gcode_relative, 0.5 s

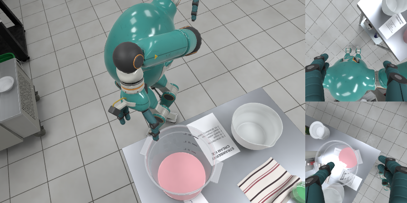R 275 -578 372, 7 -28 -96, -96 25 -15, 105, tips 0 -62 146, 12 61 146, -12 61 146. L 301 -44 418, 0 0 -100, 0 -100 0, 126, tips 0 75 145, 12 -74 147, -12 -74 147. Camera 500 -824 990, -30 46 -84, 92 37 -12

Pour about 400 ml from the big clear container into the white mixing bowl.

T1 G91 G1 X9.3 Y-3.3 Z-45.4 A9.7 B-11.5 C13.3 S105.6
T2 G91 G1 X-0.1 Y-0.1 Z0.0
